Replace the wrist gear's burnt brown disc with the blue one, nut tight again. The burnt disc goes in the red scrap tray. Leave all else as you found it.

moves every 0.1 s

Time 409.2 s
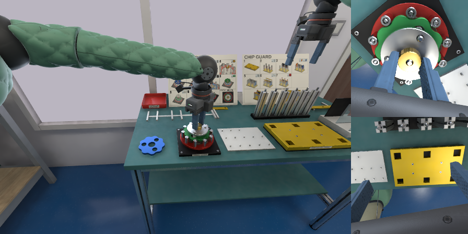C533 R619535400500600500597500523110e668499285 L517587367500600499562500578031e396509337

L498498500500448500500
L498498500500459500510
L498499499500481501509
L498499499500495501500
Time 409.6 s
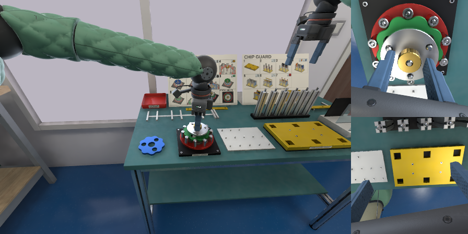C533 R618535400500600500597500523110e668499285 L517587367500600499520501598040e398502335

L499498499e506498501
R499498498 L500498499501513500500
L500498498501534500500
L499499498500549500500
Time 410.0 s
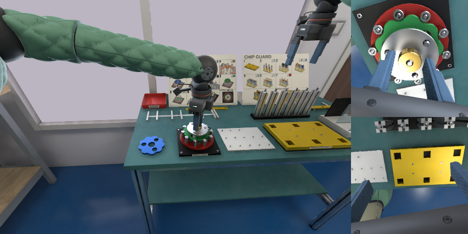C533 R618535400500600500597500523110e668499285 L517587367500600500550500587040e397504335

L499499499500554500500e498527511
L499499499500555500500
L499499499500555500500e501523509
L500499499500554500500
